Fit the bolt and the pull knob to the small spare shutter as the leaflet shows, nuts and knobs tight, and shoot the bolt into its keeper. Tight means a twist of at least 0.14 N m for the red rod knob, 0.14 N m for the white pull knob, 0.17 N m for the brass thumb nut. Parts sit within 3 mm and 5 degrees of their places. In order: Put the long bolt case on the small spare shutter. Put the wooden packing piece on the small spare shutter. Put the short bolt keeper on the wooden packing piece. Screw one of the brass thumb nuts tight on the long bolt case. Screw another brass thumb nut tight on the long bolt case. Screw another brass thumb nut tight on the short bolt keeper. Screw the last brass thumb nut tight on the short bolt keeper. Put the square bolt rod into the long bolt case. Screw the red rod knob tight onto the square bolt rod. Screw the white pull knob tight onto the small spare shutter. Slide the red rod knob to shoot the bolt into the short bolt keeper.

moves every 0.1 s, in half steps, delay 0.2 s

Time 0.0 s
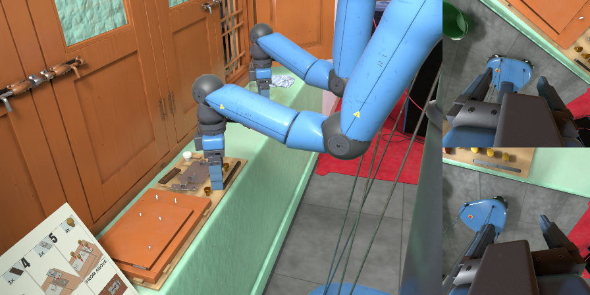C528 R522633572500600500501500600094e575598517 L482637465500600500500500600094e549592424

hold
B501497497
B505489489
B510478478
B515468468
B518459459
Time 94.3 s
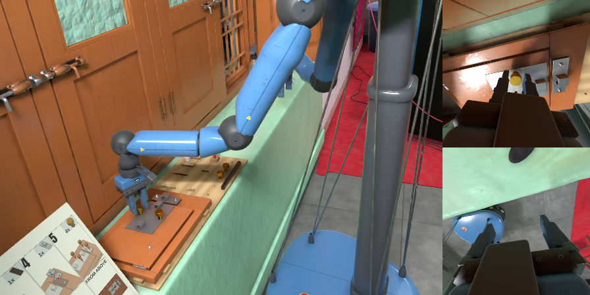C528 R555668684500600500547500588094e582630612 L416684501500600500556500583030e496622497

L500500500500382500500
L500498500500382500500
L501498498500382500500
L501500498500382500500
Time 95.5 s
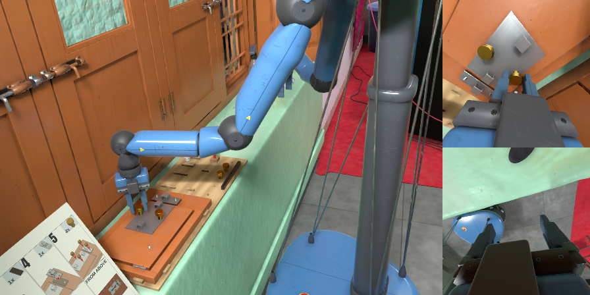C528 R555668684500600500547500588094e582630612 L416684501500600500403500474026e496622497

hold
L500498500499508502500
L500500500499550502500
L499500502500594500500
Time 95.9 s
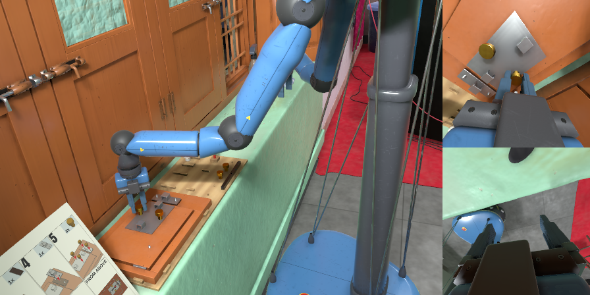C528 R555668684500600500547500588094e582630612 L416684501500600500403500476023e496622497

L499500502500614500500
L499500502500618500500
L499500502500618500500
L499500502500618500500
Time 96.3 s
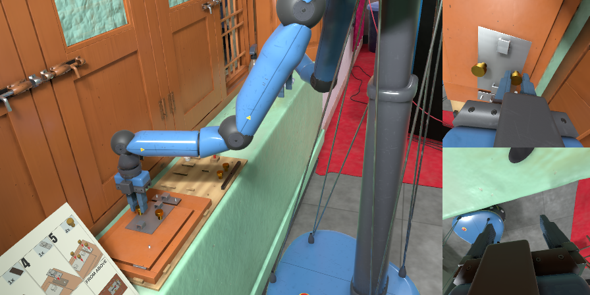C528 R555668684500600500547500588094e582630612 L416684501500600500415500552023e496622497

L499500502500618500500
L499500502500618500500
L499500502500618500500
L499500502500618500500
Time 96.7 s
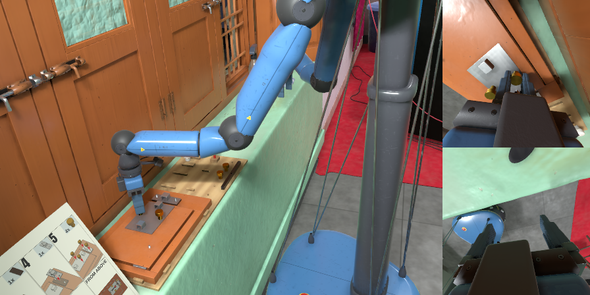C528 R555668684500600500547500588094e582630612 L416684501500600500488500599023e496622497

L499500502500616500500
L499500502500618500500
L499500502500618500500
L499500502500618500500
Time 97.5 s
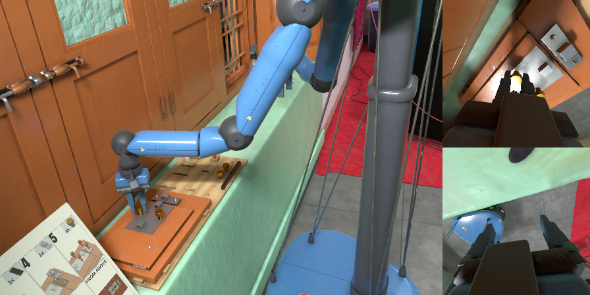C528 R555668684500600500547500588094e582630612 L416684501500600500600500491023e496622497

L499500502500618500500
L501500503500610500500
L501500503500568500500
hold
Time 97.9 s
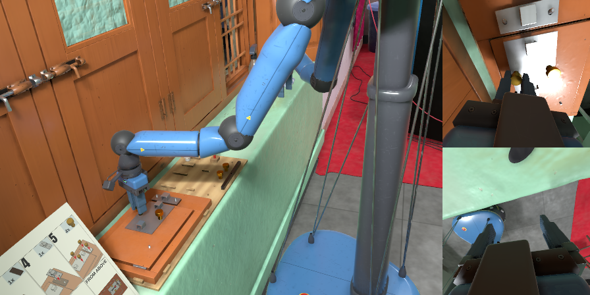C528 R555668684500600500547500588094e582630612 L416684501500600500556500417023e496622497

hold
L501500503500500500500
L501500503500500500514
L501500503500500500507
hold
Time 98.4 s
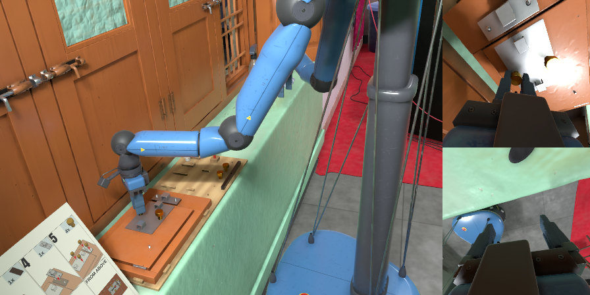C528 R555668684500600500547500588094e582630612 L416684501500600500547500412023e496622497

hold
hold
hold
L501498498500492500500
L499500497500450500500
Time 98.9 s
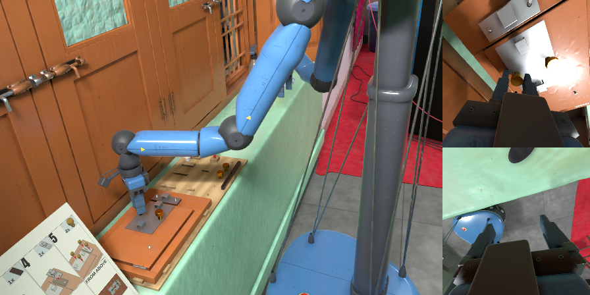C528 R555668684500600500547500588094e582630612 L416684501500600500547500412030e496622498

L498500499500404500500
L500498500500386500500
L502498501500384500500
L500500500500382500500
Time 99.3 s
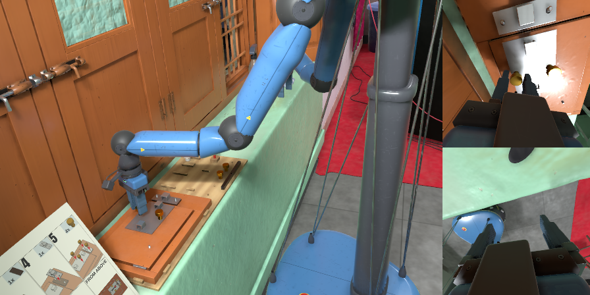C528 R555668684500600500547500588094e582630612 L416684501500600500583500444030e496622497

L500500500500382500500
L500500500500382500500
L500500500500382500500
L500498500500384500500
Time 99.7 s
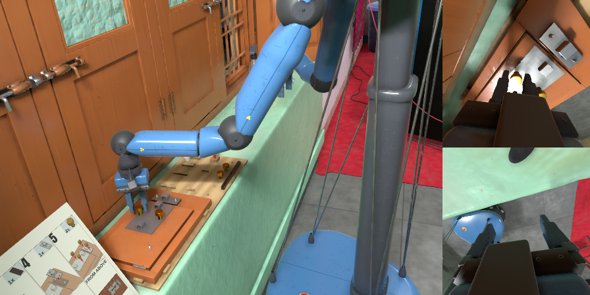C528 R555668684500600500547500588094e582630612 L416684501500600500595500530030e496622497

L500498500500384500500
L500500500500382500500
L500500500500382500500
L501500498500382500500
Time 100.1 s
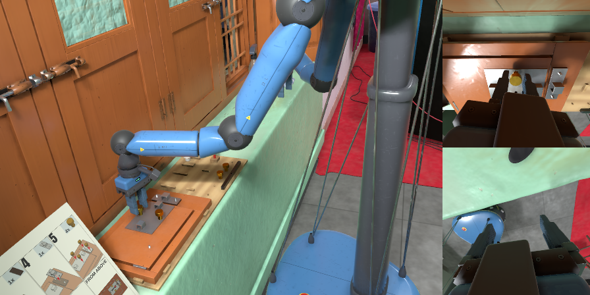C528 R555668684500600500547500588094e582630612 L416684501500600500536500593030e495622497

L501500498500382500500
L502500501500382500500
L502498501500384500500
L500498500500384500500
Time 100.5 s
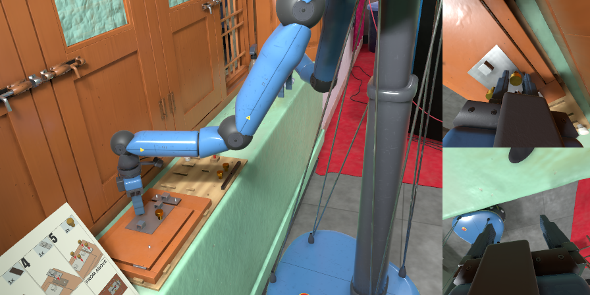C528 R555668684500600500547500588094e582630612 L416684501500600500450500586030e496622497

L500500500499382502500
L500500500499382502500
L500500500500390500469
L500498500500432500500
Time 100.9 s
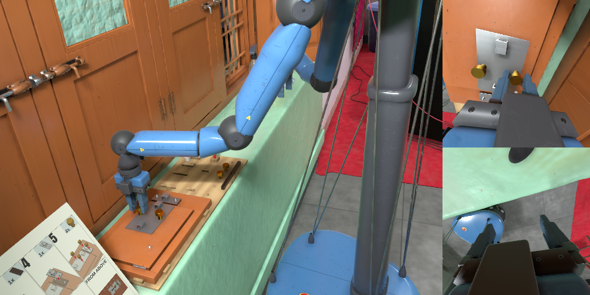C528 R555668684500600500547500588094e582630612 L416684501500600500401500515030e496622497

hold
L500500500500498500500
hold
hold
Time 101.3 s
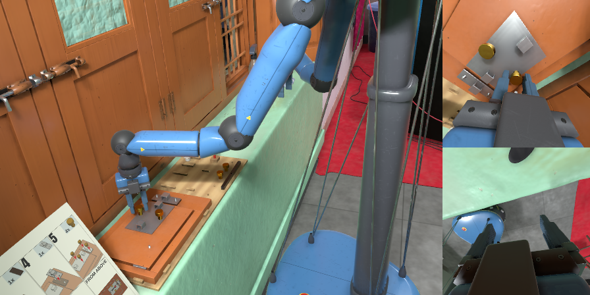C528 R555668684500600500547500588094e582630612 L416684501500600500403500474030e496622497

hold
hold
hold
hold
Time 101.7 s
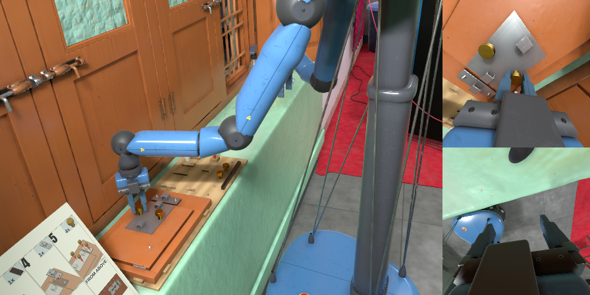C528 R555668684500600500547500588094e582630612 L416684501500600500403500474023e496622497

L500498500500508500500
L500498500500548500500
L502500501500594500500
L500500500500614500500
L500500500500616500500
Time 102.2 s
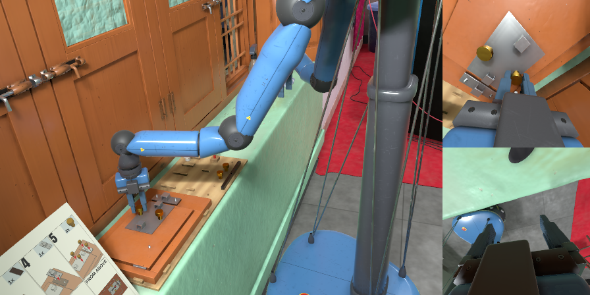C528 R555668684500600500547500588094e582630612 L416684501500600500400500500023e496622497

L500498500500616500500
L499498502500618500500
L499498502500618500500
L499498502500618500500
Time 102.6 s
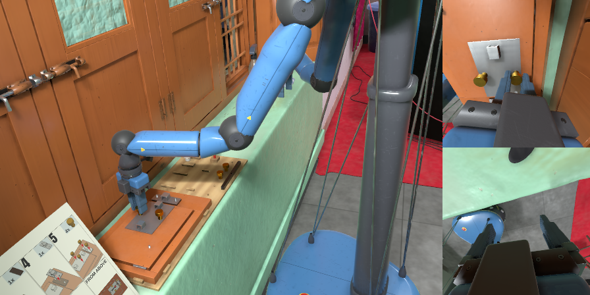C528 R555668684500600500547500588094e582630612 L416684501500600500437500577023e496622497

L499498502500618500500
L499498502500618500500
L499498502500618500500
L498498504500618500500
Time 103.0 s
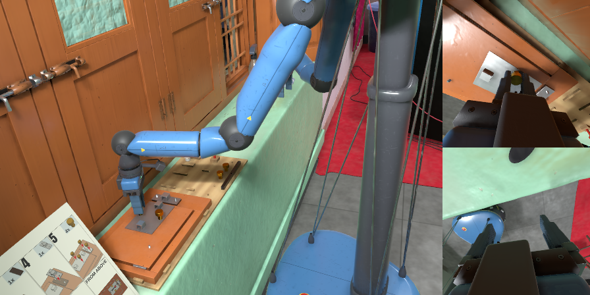C528 R555668684500600500547500588094e582630612 L416684501500600500521500598023e496622497

L498498504500618500500
L498498504500618500500
L498498504500618500500
L498498504500618500500
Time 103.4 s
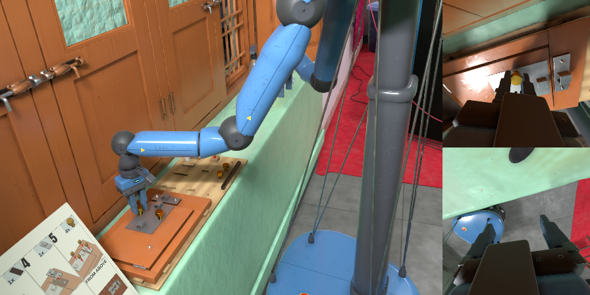C528 R555668684500600500547500588094e582630612 L416684501500600500589500545023e496622497

L500498504500618500500
L500498504500618500500
L500498504501618498500
L501498503501610498500
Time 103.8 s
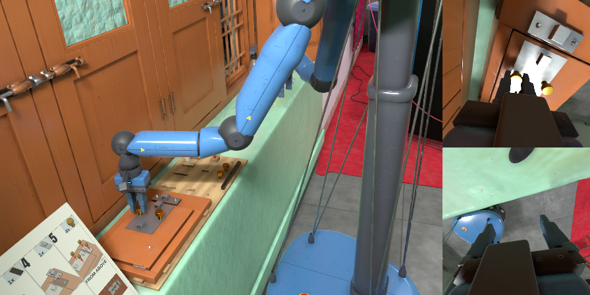C528 R555668684500600500547500588094e582630612 L416684501500600499591500458023e496622497

L501498503501572498500
L501498503500530500500
L501498503500508500500
hold
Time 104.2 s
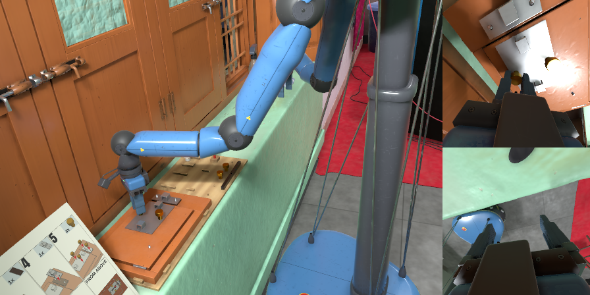C528 R555668684500600500547500588094e582630612 L416684501500600499546499411023e496622497

hold
L501498503500506500500
L501498503500512500500
L501498503501508498500
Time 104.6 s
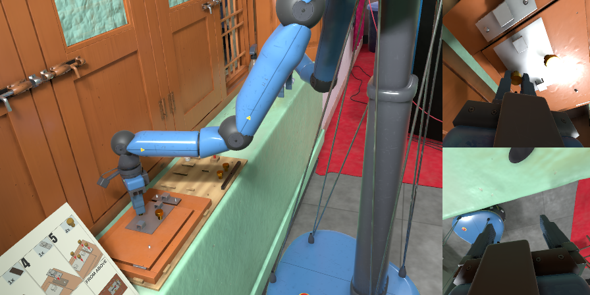C528 R555668684500600500547500588094e582630612 L416684501500600499544499410023e496622497

hold
L501498503500500500500
hold
L501498503502500501515
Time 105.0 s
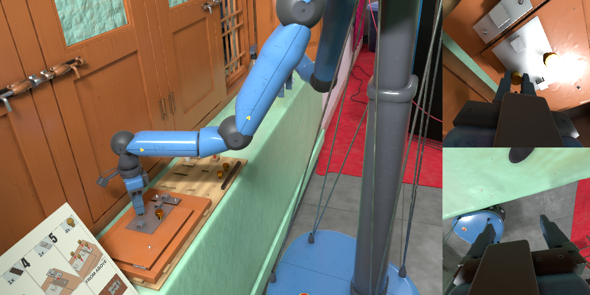C528 R555668684500600500547500588094e582630612 L416684501500600499539499408023e496622497

L501498503502500501507
hold
hold
hold
L502500501
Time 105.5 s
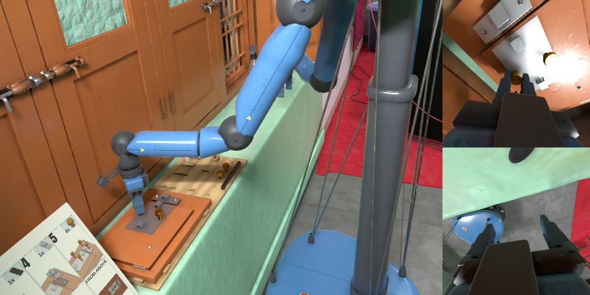C528 R555668684500600500547500588094e582630612 L416684501500600500538500408031e496622497

L503500499500492500500
L500500500500456500500
L500500500500416500500
L500498500500400500500
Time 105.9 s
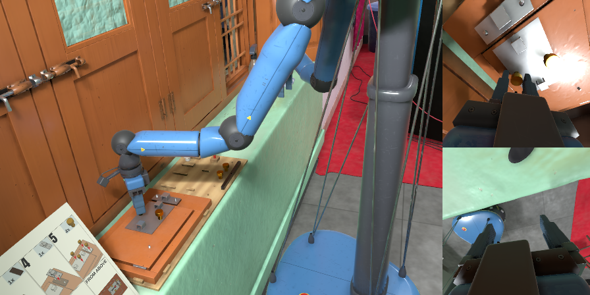C528 R555668684500600500547500588094e582630612 L416684501500600500545500411030e496622497

L500498500500398500500
L500498500500396500500
L500500500500396500500
L501500498500398500500
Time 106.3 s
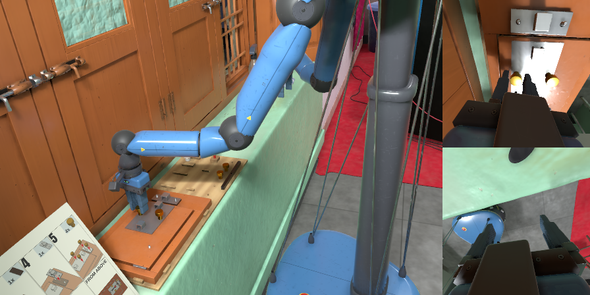C528 R555668684500600500547500588094e582630612 L416684501500600500594500465030e496622497

L500500500500398500500
L500498500500396500500
L500498500500396500500
L500500500500396500500
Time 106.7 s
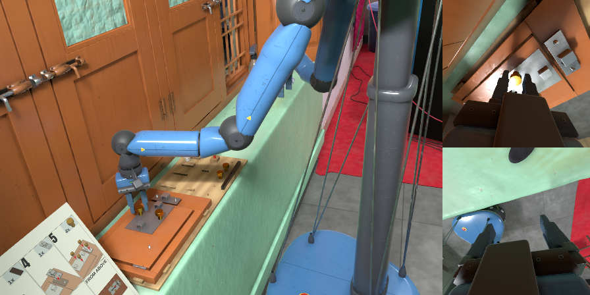C528 R555668684500600500547500588094e582630612 L416684501500600500591500542030e496622497

L500500500500404500469
L500500500500442500500
L500500500500480500500
hold
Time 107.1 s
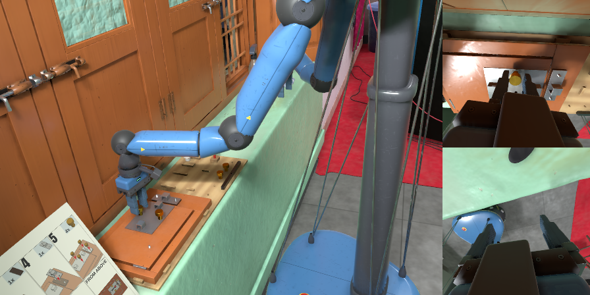C528 R555668684500600500547500588094e582630612 L416684501500600500540500592030e496622498

L502500501502508501500
L502500501501542498500
L502500501501580498500
L502500501500596500500
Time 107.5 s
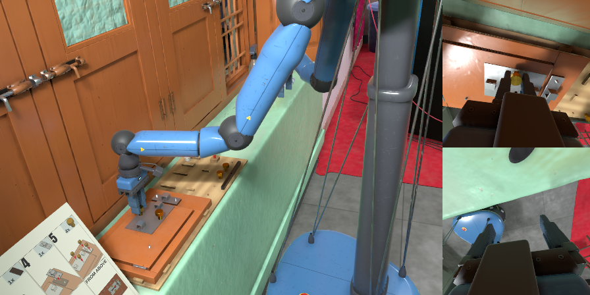C528 R555668684500600500547500588094e582630612 L416684501500600500543500590023e496622497

L502500501500598500500
L502500501500598500500
L502498501501600498500
L500500500501600498500
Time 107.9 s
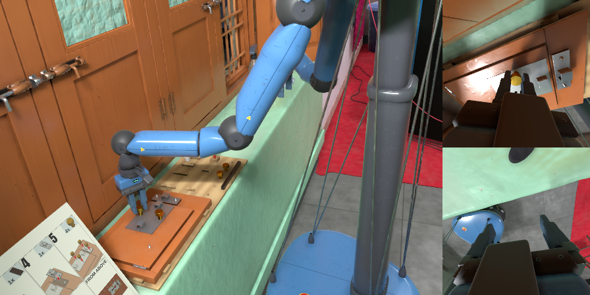C528 R555668684500600500547500588094e582630612 L416684501500600500592500540023e496622497

L500500500500598500500
L500500500500598500500
L500500500500600500500
L498500499500600500500
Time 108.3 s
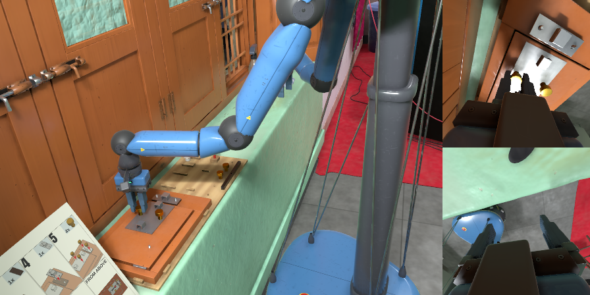C528 R555668684500600500547500588094e582630612 L416684501500600500594500467023e496622497

L498500499500594500500
L499500502500564500500
L499498502500528500500
hold
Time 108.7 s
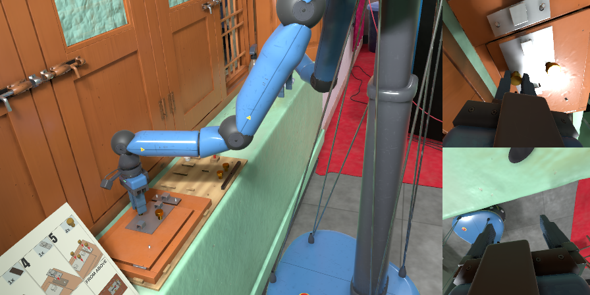C528 R555668684500600500547500588094e582630612 L416684501500600500551499414024e496622497

L500498500502502501500
hold
hold
L499498502500508500500
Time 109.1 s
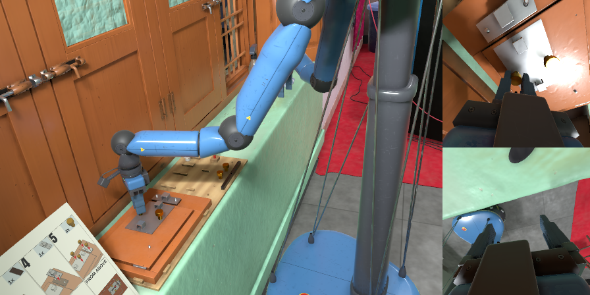C528 R555668684500600500547500588094e582630612 L416684501500600500545500411023e496622497

L499498502500514500500
hold
hold
L500500500500508500500
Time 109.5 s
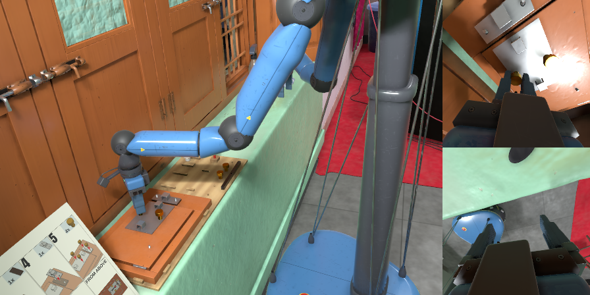C528 R555668684500600500547500588094e582630612 L416684501500600500540500408023e496622497

L500500500500514500500
hold
L499500502500504500500
hold
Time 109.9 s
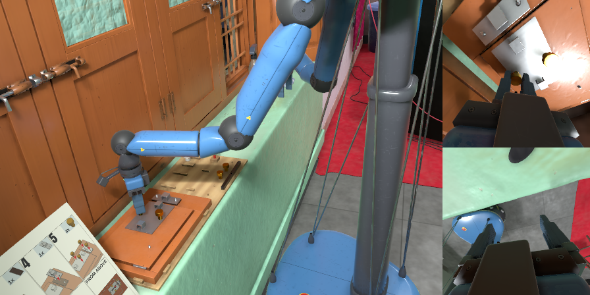C528 R555668684500600500547500588094e582630612 L416684501501600500535499406023e496622497

hold
L499500502500510500500
L497500501500514500500
L497500501502510501500
hold
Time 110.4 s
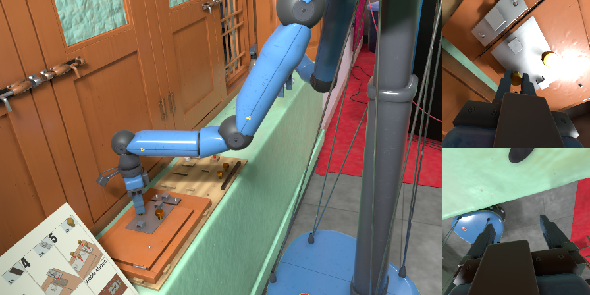C528 R555668684500600500547500588094e582630612 L416684501501600499531499405023e496622497

hold
L499500502499502502515
L499500502499502502509
hold
